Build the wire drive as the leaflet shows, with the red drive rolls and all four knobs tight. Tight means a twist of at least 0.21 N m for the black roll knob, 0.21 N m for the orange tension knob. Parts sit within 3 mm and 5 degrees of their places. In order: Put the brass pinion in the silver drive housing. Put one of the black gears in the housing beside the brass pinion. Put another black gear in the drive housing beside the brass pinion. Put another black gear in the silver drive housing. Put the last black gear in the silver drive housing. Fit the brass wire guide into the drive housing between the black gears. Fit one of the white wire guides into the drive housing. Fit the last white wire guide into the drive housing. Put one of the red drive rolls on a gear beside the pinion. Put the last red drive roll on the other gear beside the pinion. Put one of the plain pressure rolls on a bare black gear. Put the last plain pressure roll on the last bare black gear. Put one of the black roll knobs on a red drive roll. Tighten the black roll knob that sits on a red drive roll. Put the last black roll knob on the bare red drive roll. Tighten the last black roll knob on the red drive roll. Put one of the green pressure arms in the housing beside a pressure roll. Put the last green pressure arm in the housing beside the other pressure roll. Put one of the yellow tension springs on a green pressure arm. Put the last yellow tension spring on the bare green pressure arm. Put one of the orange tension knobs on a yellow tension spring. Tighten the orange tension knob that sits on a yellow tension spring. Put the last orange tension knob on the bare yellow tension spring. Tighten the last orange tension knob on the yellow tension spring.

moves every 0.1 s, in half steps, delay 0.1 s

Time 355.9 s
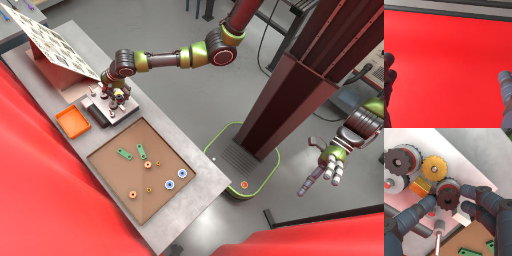C565 R439729393500600500600500498030t500476645i512523646m488523646e541660404 L600661282434493426495600495126t500575645i512426647m488426647e702631381

hold
Rt500503500i500496500m500497500
Rt500504500
Rt500504500i500496500m500496500
Rt500504500i500496500m500497500
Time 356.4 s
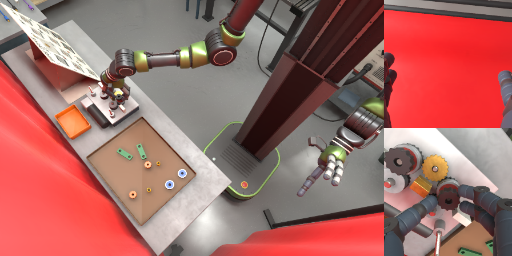C565 R438729393500600500600500498024t500479645i512519646m488520646e541660404 L600661282434493426495600495126t500575645i512426647m488426647e702631381

Rt500502500i500496500m500497500
Rt500499500i500495500m500497501
Ri500501500m500497501
Ri500501500m500496501
Rm500495500
Rt500503499i500497499m500498499
Rt500507498i500493498m500495498
hold
R502498501500506500500t500507498m500494497
R502498501500534500500t500508497i500493498m500493497
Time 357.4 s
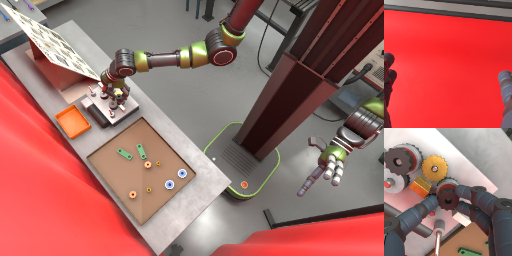C565 R439729393500600500600500498020t500480645i512517646m488516647e541660404 L600661282434493426495600495126t500575645i512426647m488426647e702631381

R502498501500570500500t500509497i500492498m500492497
R502498501500604500500
R504498501500624500500
R504498501502636501500
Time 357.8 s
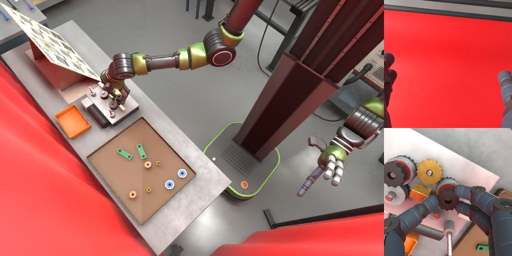C565 R439729393500600499590499457019t500480645i512516646m488515646e537659401 L600661282434493426495600495126t500575645i512426647m488426647e702631381

R504498501502640501500t500510496i500493497
R504498501502640501500t500512496i500492497m500491497
R504498501500640500500t500513495i500490496m500490496
R504498501500640500500m500489496
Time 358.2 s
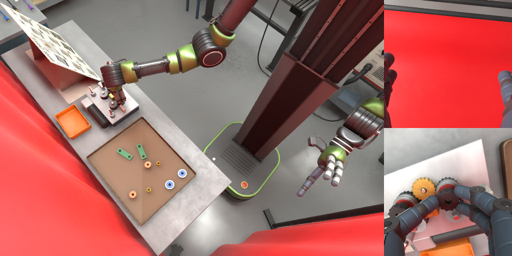C565 R439729393499600499530500404018t500481645i512516646m488515646e524653397 L600661282434493426495600495126t500575645i512426647m488426647e702631381

R504498501501640498500
R504498501501638498500t500508498i500493498m500493498
R504498501501638498500t500510497i500492497m500492497
R504498499501638498500t500508498i500493498m500493498
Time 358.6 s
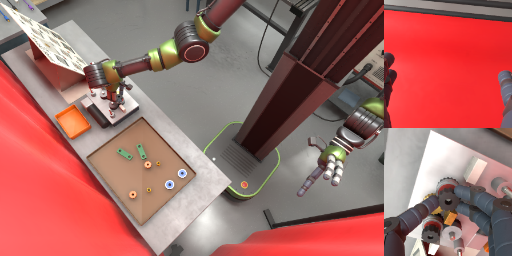C565 R439729393499600500449499414018t500481644i512516646m488516646e508643395 L600661282433493426495600495126t500575645i512426647m488426647e702631381

R504498499501640498500t500509497m500492497
R504498499498640499500m500493498
R506498500498640499500
R504498499498638499500i500492497m500492497
